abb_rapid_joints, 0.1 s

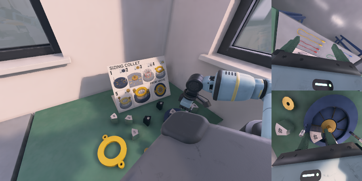R joints 114 112 -107 120 81 -76 3, 254 -551 54, 0 0 -100, -11 99 0, 49. L joints 16 114 10 86 114 -93 0, 407 581 306, 0 0 -100, 0 100 0, 110. Torso joints 436. Base. Head -45 38. Camera 159 -61 540, 56 -56 -62, -71 -71 0
T_ROB_R: MoveAbsJ [113.7,112.1,-106.9,120.4,81.4,-75.9,3.3], vmax, fine, tool0;
T_ROB_R: g_MoveTo 49.3;
T_ROB_L: MoveAbsJ [16.2,113.9,9.5,86.0,113.6,-93.2,0.3], vmax, fine, tool0;
T_ROB_L: g_MoveTo 110.0;
Set_torso [435.9];
Set_base [0.0,0.0,0.0];
Set_head [-45.0,38.0];

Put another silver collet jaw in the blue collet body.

T_ROB_R: MoveAbsJ [113.8,112.7,-104.7,121.1,82.4,-78.0,3.1], vmax, fine, tool0;
T_ROB_R: g_MoveTo 48.9;
T_ROB_L: MoveAbsJ [16.3,113.9,9.5,86.0,113.5,-93.2,0.2], vmax, fine, tool0;
